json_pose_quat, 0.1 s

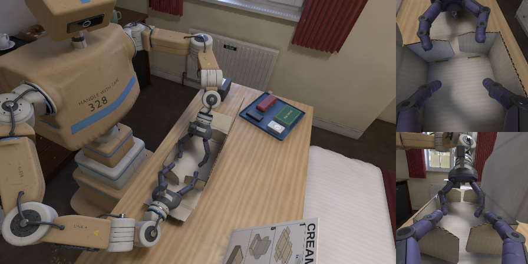R 463 -104 78, -2 100 -5, 100 2 2, 71, tips 0 -40 146, 0 47 150. L 460 -28 49, 0 -65 -76, -100 5 -4, 69, tips 0 43 146, 0 -43 147. Base. Camera 644 -485 736, -23 64 -73, 91 41 7
{"right": {"position": [0.463, -0.104, 0.078], "rotation": [0.488, -0.503, -0.521, -0.487], "gripper": 0.071, "thumb": [0.000, -0.040, 0.146], "index": [0.000, 0.047, 0.150]}, "left": {"position": [0.460, -0.028, 0.049], "rotation": [0.235, 0.643, -0.684, 0.251], "gripper": 0.069, "thumb": [0.000, 0.043, 0.146], "index": [0.000, -0.043, 0.147]}, "base": [0.000, 0.000, 0.000]}

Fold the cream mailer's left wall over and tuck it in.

{"right": {"position": [0.463, -0.104, 0.070], "rotation": [0.492, -0.510, -0.517, -0.481], "gripper": 0.063, "thumb": [0.000, -0.037, 0.145], "index": [0.000, 0.042, 0.148]}, "left": {"position": [0.454, -0.012, 0.092], "rotation": [0.218, 0.587, -0.736, 0.259], "gripper": 0.066, "thumb": [0.000, 0.041, 0.146], "index": [0.000, -0.041, 0.147]}}
